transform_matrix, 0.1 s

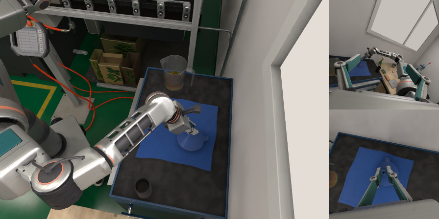R 648 -586 126, 48 -16 -87, -31 -95 0, 17. L 353 -50 531, 20 -98 -7, -95 -21 25, 144. Camera 335 -862 949, 28 43 -86, 83 -56 -1
right matrix: 0.822 -0.315 0.475 0.648 -0.274 -0.949 -0.156 -0.586 0.500 -0.002 -0.866 0.126; gripper: 0.017
left matrix: 0.257 -0.946 0.199 0.353 -0.016 -0.210 -0.977 -0.050 0.966 0.247 -0.069 0.531; gripper: 0.144

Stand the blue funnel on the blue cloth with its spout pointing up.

right matrix: 0.826 -0.315 0.468 0.648 -0.276 -0.949 -0.151 -0.586 0.492 -0.004 -0.870 0.115; gripper: 0.011
